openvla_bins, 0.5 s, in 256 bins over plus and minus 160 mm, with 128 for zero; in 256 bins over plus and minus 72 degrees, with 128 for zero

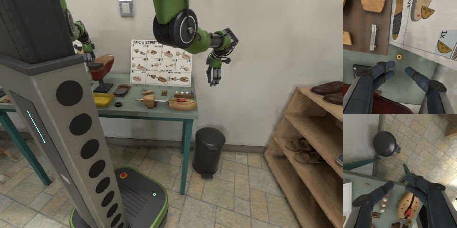R 221 -177 894, -1 83 55, 28 54 -80, 23, tips 0 -21 146, 12 19 146, -12 19 146. L -540 -337 1104, -2 83 55, 0 -55 83, 21, tips 0 20 146, 12 -18 147, -12 -18 147. Base. Camera 1265, 2 -83 -56

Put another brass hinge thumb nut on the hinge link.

128 128 128 128 128 128 46 128 128 128 128 128 128 128 128 128 128 160 149 129 127 128 42 128 128 128 128 128 128 128 128 128 128 128 128
